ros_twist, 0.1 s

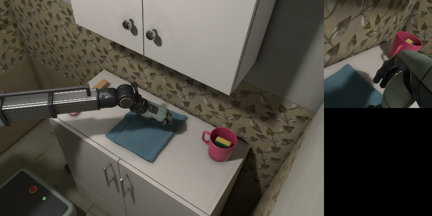R 628 -588 88, 25 2 -97, 38 -92 8, 41, tips 15 20 124, 24 76 125, 6 76 125, -10 40 66. Camera -49 -1029 1098, 55 35 -76, 56 -83 2

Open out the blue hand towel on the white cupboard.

twist: {linear: {x: -0.043, y: 0.204, z: -0.077}, angular: {x: -0.08, y: 0.49, z: 0.34}}
gripper: {position: 0.036}
thumb: {thumb_x: -0.001, thumb_y: 0.018, thumb_z: -0.003}
index: {index_x: 0.000, index_y: -0.028, index_z: -0.001}
middle: {middle_x: 0.000, middle_y: -0.021, middle_z: -0.001}
ring: {ring_x: 0.000, ring_y: 0.000, ring_z: 0.000}
